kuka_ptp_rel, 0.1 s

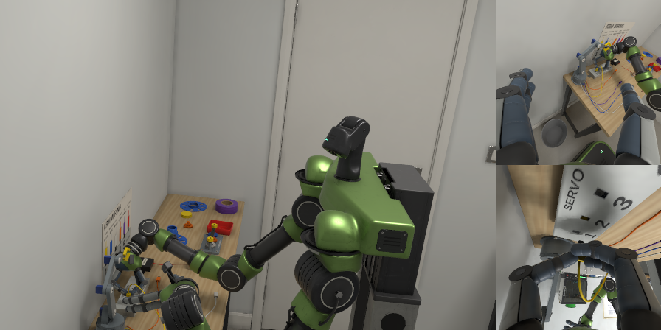R joints 17 33 75 56 -87 159, 660 -221 59, -16 60 -78, -90 -41 -13, 0, tips 0 -9 128, 12 -1 128, -12 14 131. L joints 20 18 137 97 -107 86, 499 139 315, 67 -63 -39, -63 -76 14, 126, tips 0 75 145, 12 -74 147, -12 -74 147. Torso joints 504. Base. Camera 255 1310 1046, 3 -95 -30, -99 -6 9

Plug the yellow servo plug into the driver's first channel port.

R: PTP_REL {A1 0.04, A2 0.30, A3 -0.51, A4 0.08, A5 0.26, A6 -0.43}
